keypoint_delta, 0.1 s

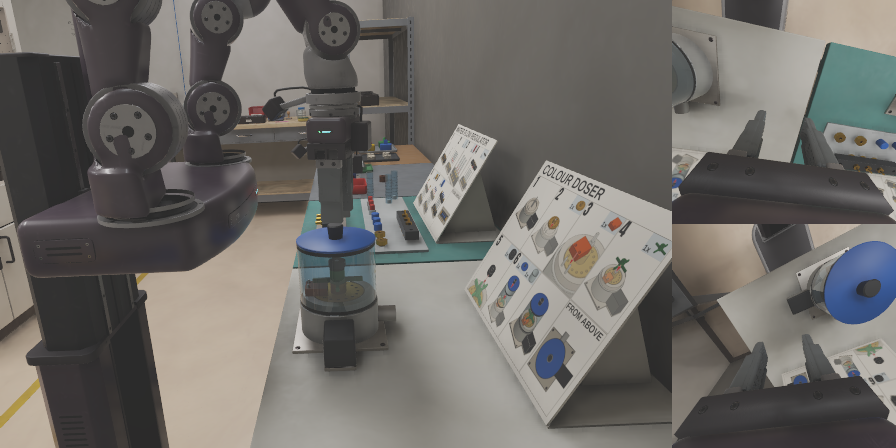R -6 173 662, -1 100 1, 24 -1 97, 50. L 2 281 1063, 1 100 0, 1 0 100, 50. Base. Camera 443, -1 29 96, 100 5 0

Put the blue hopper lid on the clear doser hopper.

R501497482501500496498501497 L500500500500500500500500500 B500500500
